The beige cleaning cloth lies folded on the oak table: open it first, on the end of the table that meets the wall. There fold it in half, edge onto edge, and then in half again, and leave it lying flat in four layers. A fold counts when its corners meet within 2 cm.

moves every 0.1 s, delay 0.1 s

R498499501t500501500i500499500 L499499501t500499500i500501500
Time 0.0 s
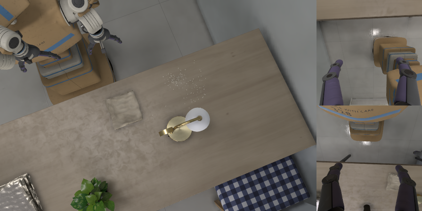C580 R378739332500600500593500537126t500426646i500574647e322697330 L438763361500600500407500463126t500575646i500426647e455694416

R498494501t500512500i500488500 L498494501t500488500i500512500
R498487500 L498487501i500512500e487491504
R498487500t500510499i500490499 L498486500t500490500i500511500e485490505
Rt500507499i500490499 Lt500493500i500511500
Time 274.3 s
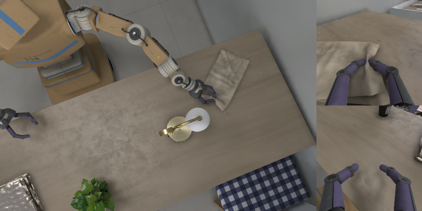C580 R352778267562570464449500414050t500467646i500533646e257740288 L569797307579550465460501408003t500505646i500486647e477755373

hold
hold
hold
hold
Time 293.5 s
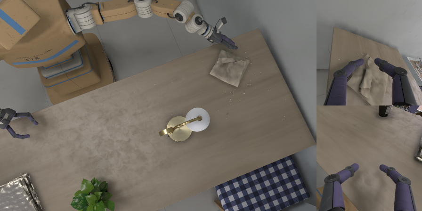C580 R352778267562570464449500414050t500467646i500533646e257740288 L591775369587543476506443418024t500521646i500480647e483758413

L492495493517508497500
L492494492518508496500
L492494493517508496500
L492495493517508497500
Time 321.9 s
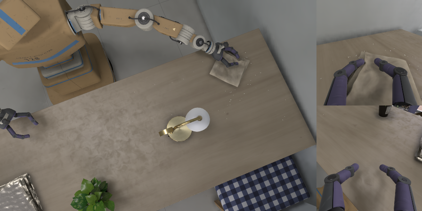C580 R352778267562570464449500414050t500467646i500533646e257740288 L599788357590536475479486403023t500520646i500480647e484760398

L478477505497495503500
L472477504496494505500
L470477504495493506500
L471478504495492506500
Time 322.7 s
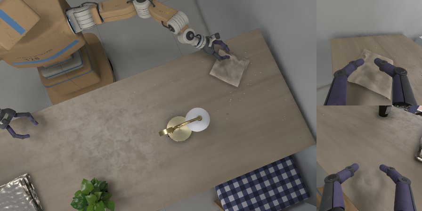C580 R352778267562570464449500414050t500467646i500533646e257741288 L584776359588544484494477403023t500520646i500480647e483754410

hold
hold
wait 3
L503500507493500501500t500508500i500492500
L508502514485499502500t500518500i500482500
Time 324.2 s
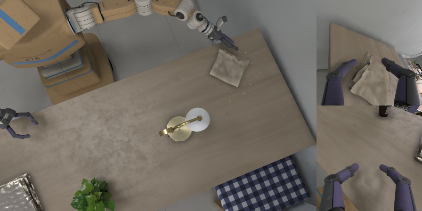C580 R352778267562570464449500414050t500467646i500533646e257741288 L595781374585538464503428431059t500538646i500463647e483762418

L510504518482499503500
L510503517483499502500
L505501511489499501500
hold
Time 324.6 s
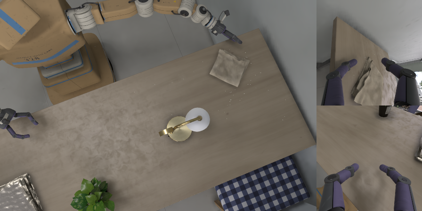C580 R352778267562570464449500414050t500467646i500533646e257741288 L599783380585532458507415448059t500538646i500462647e483763416

L498497501
hold
hold
L496497493507501497500
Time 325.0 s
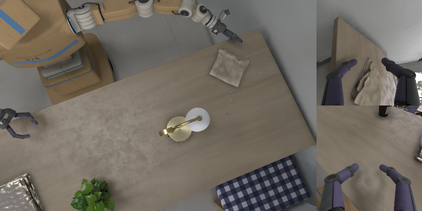C580 R352778267562570464449500414050t500467646i500533646e257741288 L599783380585532458506415448059t500538646i500462647e483763416

L494497485514503495500
L493497482518503493500
L493498482518503493500
L493498482518504493500
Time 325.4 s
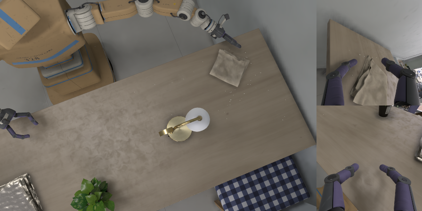C580 R352778267562570464449500414050t500467646i500533646e257741288 L597783373586534462497428431059t500538646i500462647e483763417

L493497481518504493500
L494497480518504493500
L495498480517504493500
L498501478517504493500
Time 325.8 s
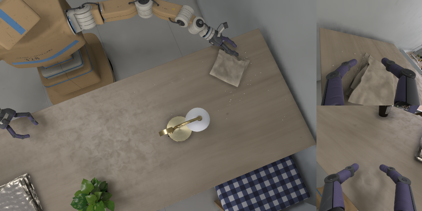C580 R352778267562570464449500414050t500467646i500533646e257741288 L596783364587535466485451414059t500538646i500462647e484761413

L501503476516504494500
L503504474515504494500
L503505474515504494500
L502506478513503495500
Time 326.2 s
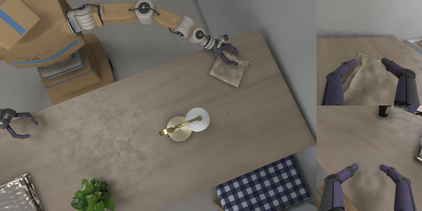C580 R352778267562570464449500414050t500467646i500533646e257741288 L598786353588535468477473406059t500538646i500462647e484760401

L501508483510503496500
L499510492
L497512498502500499500
L496510502
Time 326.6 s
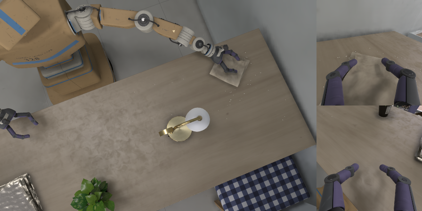C580 R352778267562570464449500414050t500467646i500533646e257740288 L598790350589535469475480405059t500538646i500462647e484762394

L495508503
L493504505
L491500505
L490498506
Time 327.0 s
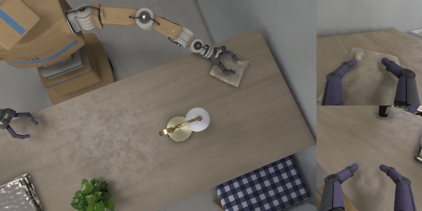C580 R352778267562570464449500414050t500467646i500533646e257740288 L596793351589534469475481405059t500538646i500462647e485762399

L490498507
L490498507
L491496506
L493490506
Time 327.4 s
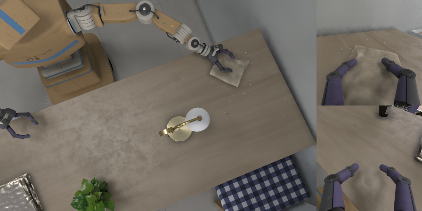C580 R352778267562570464449500414050t500467646i500533646e257741288 L593793353589534470475481405059t500538646i500462647e484762407

L495484506
L496481508498500501500
L498482510495499502500
L501487514490498504500
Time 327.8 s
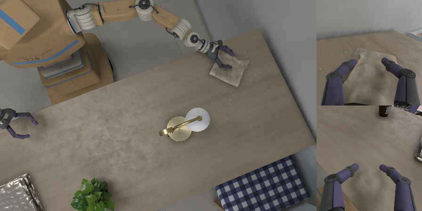C580 R352778267562570464449500414050t500467646i500533646e257741288 L592787356588535469476477406059t500538646i500462647e484761412

L503492517485497506500
L504495520482496507500
L504495520482495507500
L504495520482495507500
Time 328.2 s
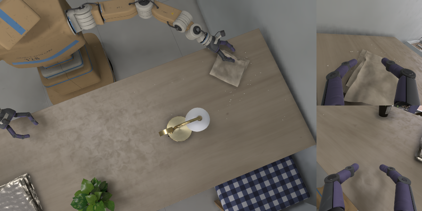C580 R352778267562570464449500414050t500467646i500533646e257741288 L594785364587535465484454413059t500538646i500462647e484763415

L504495520482496507500
L504495520482496507500
L504495520483496507500
L504495520482495507500
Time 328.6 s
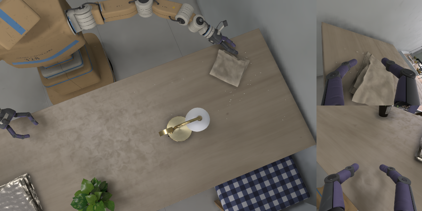C580 R352778267562570464449500414050t500467646i500533646e257741288 L596784371585535462495432427059t500538646i500462647e483763417

L504495520482495507500
L504495521482495507500
L503494519484496506500
L501495512489497504500
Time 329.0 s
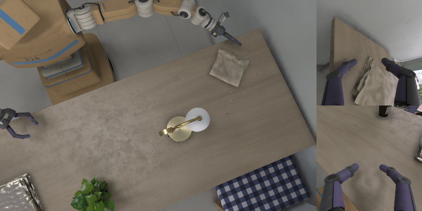C580 R352778267562570464449500414050t500467646i500533646e257741288 L599783379585533458507416446059t500538646i500462647e483763416

L499497504496499501500
hold
L498498501
hold
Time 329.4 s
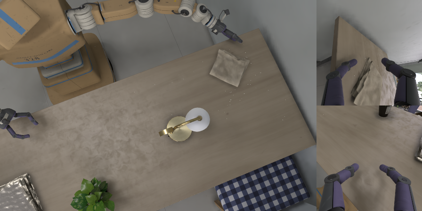C580 R352778267562570464449500414050t500467646i500533646e257741288 L599783380585533458508414449059t500538646i500462647e483763416

hold
hold
hold
hold
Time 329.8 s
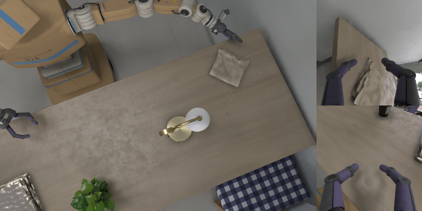C580 R352778267562570464449500414050t500467646i500533646e257741288 L599783380585533458508414449059t500538646i500462647e483763416

hold
hold
hold
hold
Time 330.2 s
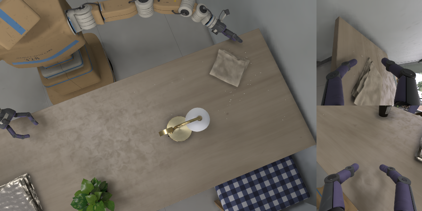C580 R352778267562570464449500414050t500467646i500533646e257741288 L599783380585533458508414449059t500538646i500462647e483763416

hold
hold
hold
hold
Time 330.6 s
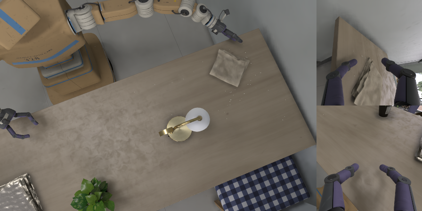C580 R352778267562570464449500414050t500467646i500533646e257741288 L599783380585533458508414449059t500538646i500462647e483763416

hold
hold
hold
hold
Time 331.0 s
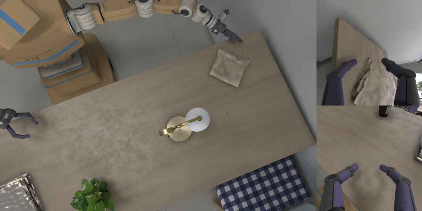C580 R352778267562570464449500414050t500467646i500533646e257741288 L599783380585533458508414449059t500538646i500462647e483763416

hold
hold
hold
hold
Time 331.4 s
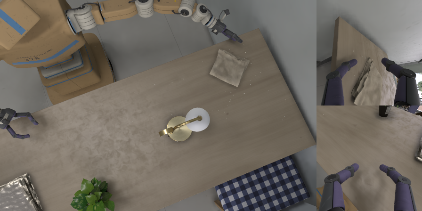C580 R352778267562570464449500414050t500467646i500533646e257741288 L599783380585533458508414449059t500538646i500462647e483763416

hold
hold
hold
hold
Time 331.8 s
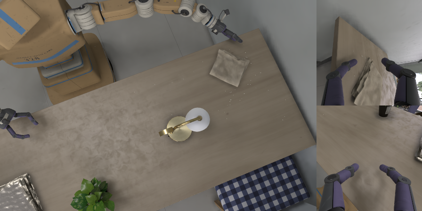C580 R352778267562570464449500414050t500467646i500533646e257741288 L599783380585533458508414449059t500538646i500462647e483763416

hold
hold
hold
hold
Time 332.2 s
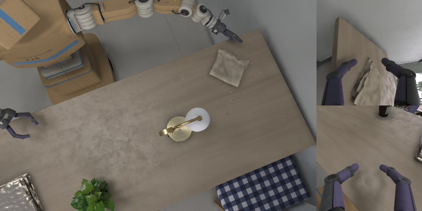C580 R352778267562570464449500414050t500467646i500533646e257741288 L599783380585533458508414449059t500538646i500462647e483763416

hold
hold
hold
hold
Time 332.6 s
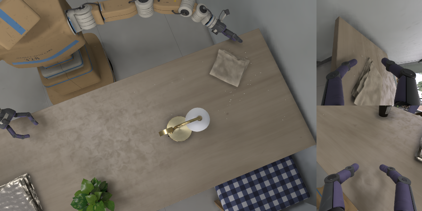C580 R352778267562570464449500414050t500467646i500533646e257741288 L599783380585533458508414449059t500538646i500462647e483763416

hold
hold
hold
hold
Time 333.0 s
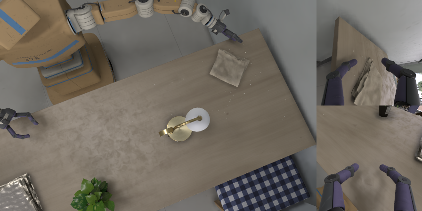C580 R352778267562570464449500414050t500467646i500533646e257741288 L599783380585533458508414449059t500538646i500462647e483763416

hold
hold
hold
hold
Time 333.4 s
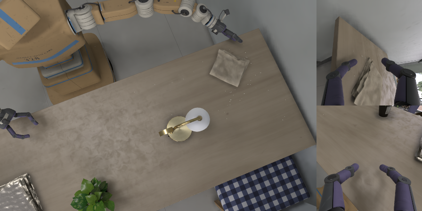C580 R352778267562570464449500414050t500467646i500533646e257741288 L599783380585533458508414449059t500538646i500462647e483763416

hold
hold
hold
hold
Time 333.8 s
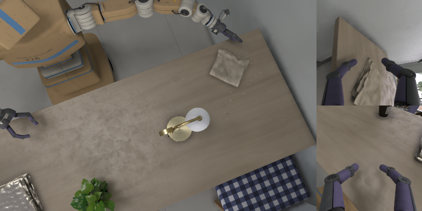C580 R352778267562570464449500414050t500467646i500533646e257741288 L599783380585533458508414449059t500538646i500462647e483763416

hold
hold
hold
hold
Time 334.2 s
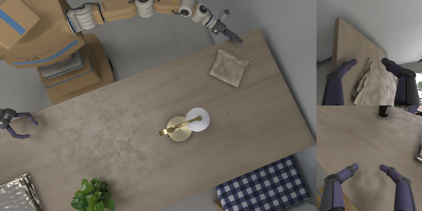C580 R352778267562570464449500414050t500467646i500533646e257741288 L599783380585533458508414449059t500538646i500462647e483763416

hold
hold
hold
hold
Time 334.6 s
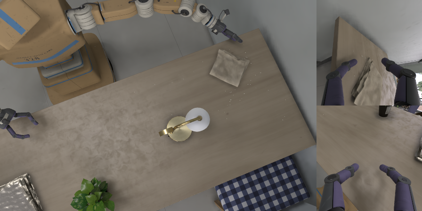C580 R352778267562570464449500414050t500467646i500533646e257741288 L599783380585533458508414449059t500538646i500462647e483763416

hold
hold
hold
hold
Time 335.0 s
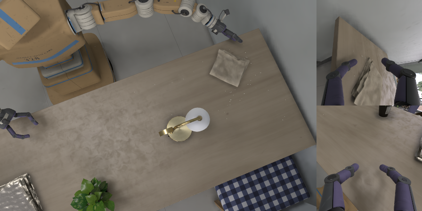C580 R352778267562570464449500414050t500467646i500533646e257741288 L599783380585533458508414449059t500538646i500462647e483763416

hold
hold
L488498497507500500500
L476498492514500500500
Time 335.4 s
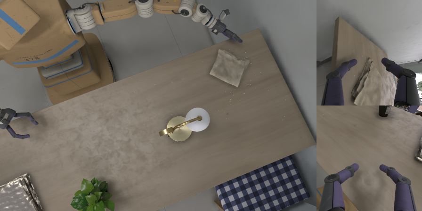C580 R352778267562570464449500414050t500467646i500533646e257741288 L598783380585534459508416446059t500538646i500462647e483763418

L470497490518501500500
L470498490519501500500
L471499490519501501500
L471499490519501501500
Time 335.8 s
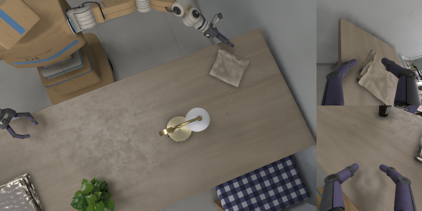C580 R352778267562570464449500414050t500467646i500533646e257741288 L586783376584544469508433426059t500538646i500462647e481767426

L473499489519501501500
L475501489519501500500
L481504486518503501500
L487507483518505501500
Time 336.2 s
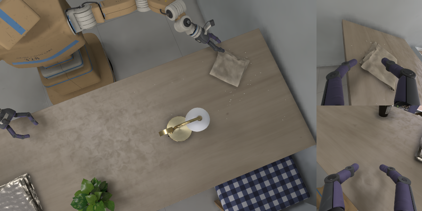C580 R352778267562570464449500414050t500467646i500533646e257741288 L576784371584551480506455411059t500538646i500462647e482765424

L491509482517506502500
L492509484515505501500
L495510490510503501500
L498512495
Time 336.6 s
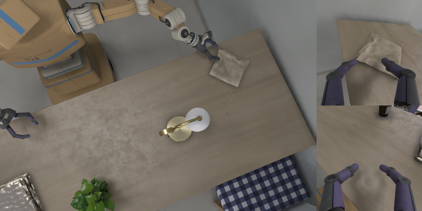C580 R352778267562570464449500414050t500467646i500533646e257741288 L574789365582555485500474403059t500538646i500462647e483762418

L502509498
L503506498
L504503498
L505500498
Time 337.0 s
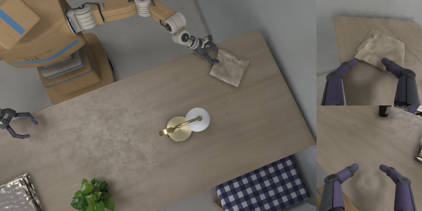C580 R352778267562570464449500414050t500467646i500533646e257741288 L575793364582556486500475403059t500538646i500462647e483762416

L505498498
L506497497
L506498497e501494489
L505498498e499494491
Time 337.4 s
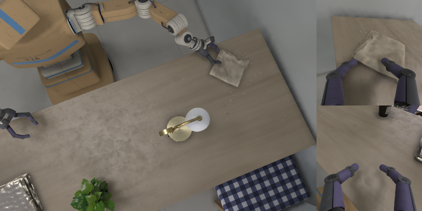C580 R352778267562570464449500414050t500467646i500533646e257741288 L578793363581556486500475403059t500538646i500462647e484760413

Le500496494
L500497500
hold
hold
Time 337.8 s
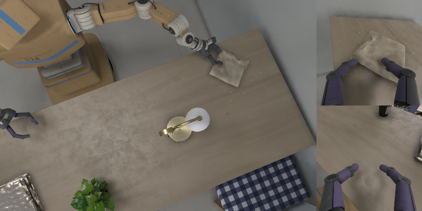C580 R352778267562570464449500414050t500467646i500533646e257741288 L579793362582556485500475403059t500538646i500462647e484759412

hold
hold
hold
hold
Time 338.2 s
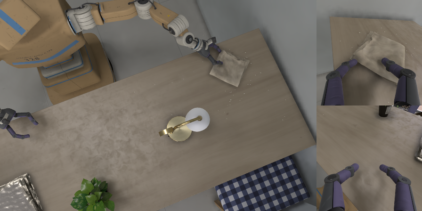C580 R352778267562570464449500414050t500467646i500533646e257741288 L579793362582556485500475403059t500538646i500462647e484759412

hold
hold
hold
hold
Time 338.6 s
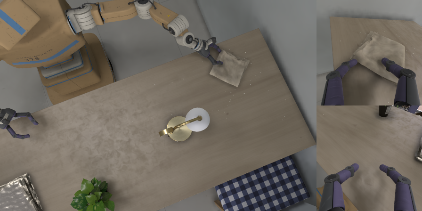C580 R352778267562570464449500414050t500467646i500533646e257741288 L579793362582556485500475403059t500538646i500462647e484759412

hold
hold
hold
hold
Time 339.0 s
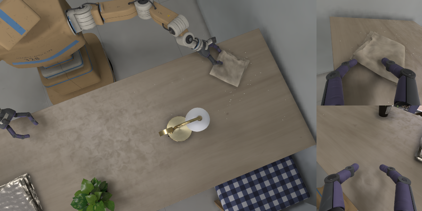C580 R352778267562570464449500414050t500467646i500533646e257741288 L579793362582556485500475403059t500538646i500462647e484759412

hold
hold
hold
hold
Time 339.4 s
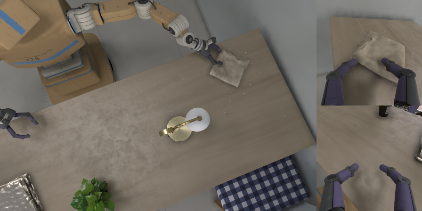C580 R352778267562570464449500414050t500467646i500533646e257741288 L579793362582556485500475403059t500538646i500462647e484759412

hold
hold
hold
hold
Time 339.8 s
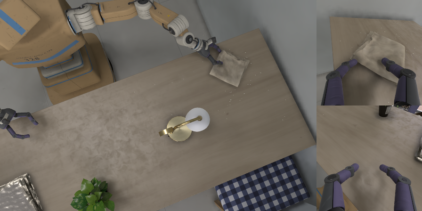C580 R352778267562570464449500414050t500467646i500533646e257741288 L579793362582556485500475403059t500538646i500462647e484759412

hold
hold
hold
hold
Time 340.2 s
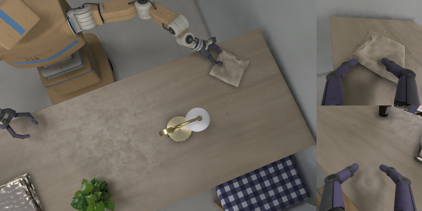C580 R352778267562570464449500414050t500467646i500533646e257741288 L579793362582556485500475403059t500538646i500462647e484759412

hold
hold
hold
hold
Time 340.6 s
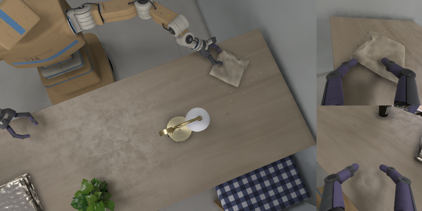C580 R352778267562570464449500414050t500467646i500533646e257741288 L579793362582556485500475403059t500538646i500462647e484759412

hold
hold
L498498501
L495498503
